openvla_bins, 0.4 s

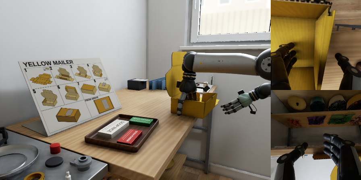R 549 108 1153, -74 46 49, -45 20 -87, 40, tips 0 -30 145, 23 27 146, 0 28 146, -23 28 147. L 232 94 895, -9 98 15, -58 7 -81, 106, tips 0 63 145, 23 -63 146, 0 -61 147, -23 -61 147. Base. Camera 1138, -1 -98 -20

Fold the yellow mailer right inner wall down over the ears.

104 115 141 123 126 130 82 128 128 128 128 128 128 128 128 128 128 128 128 128 128 128 128 128 128 213 128 128 128 128 130 129 128 128 128 128 128 128 128 128 128
